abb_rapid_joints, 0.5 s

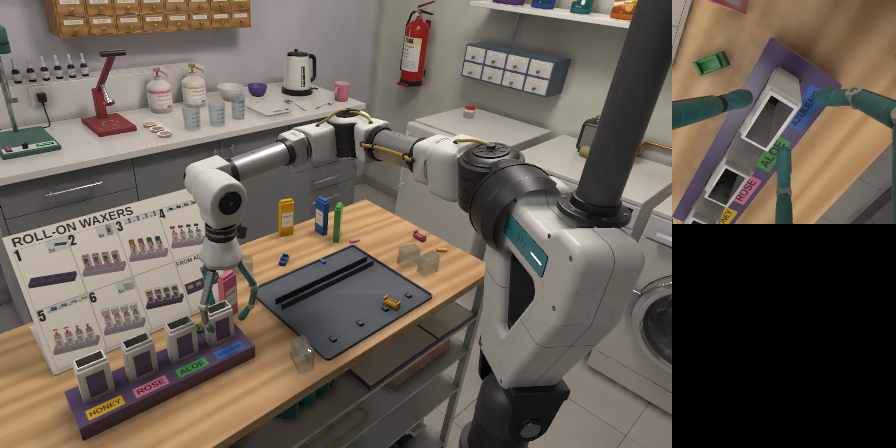R joints 79 64 -87 98 -98 82 90, 504 -312 108, 5 0 -100, -56 83 -3, 65, tips 0 -40 199, 34 19 199, -34 19 199. Torso joints 440. Base. Camera 395 517 811, -13 -86 -49, -99 11 6
MoveAbsJ [79.2,64.0,-86.6,98.3,-97.8,82.1,90.4], vmax, fine, tool0;
g_MoveTo 65.3;
Set_thumb [0.0,-39.5,199.1];
Set_index [33.8,19.3,199.4];
Set_middle [-33.6,19.2,199.3];
Set_torso [439.8];
Set_base [0.0,0.0,0.0];

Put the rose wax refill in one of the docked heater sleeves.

MoveAbsJ [83.1,66.3,-83.9,97.2,-93.7,88.7,83.3], vmax, fine, tool0;
g_MoveTo 50.1;
Set_thumb [0.0,-35.6,199.1];
Set_index [30.0,17.6,199.4];
Set_middle [-29.7,17.5,199.3];
